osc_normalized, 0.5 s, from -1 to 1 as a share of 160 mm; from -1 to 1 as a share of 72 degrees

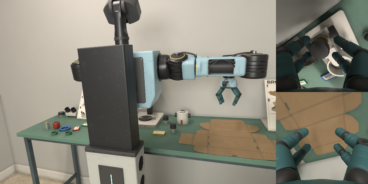R 378 -460 960, 0 0 -100, 34 94 0, 50, tips 19 -33 131, 19 33 131, -19 33 131, -19 -32 131. L 582 46 975, 15 4 -99, -57 -81 -12, 43, tips 19 30 131, 19 -30 131, -19 -29 131, -19 30 131. Base. Camera -751 -346 1262, 92 33 -20, 32 -94 -7

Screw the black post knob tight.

[-0.001, -0.003, -0.001, 0.000, 0.000, 0.000, 0.11, 0.000, 0.000, 0.000, 0.000, 0.000, 0.000, 0.000, 0.000, 0.000, 0.000, 0.000, 0.000, -0.003, 0.023, 0.019, -0.015, 0.064, -0.504, 0.37, 0.000, 0.006, 0.004, 0.000, 0.001, 0.002, 0.000, -0.007, 0.004, 0.000, 0.013, 0.008, -0.001, -0.001, -0.001]
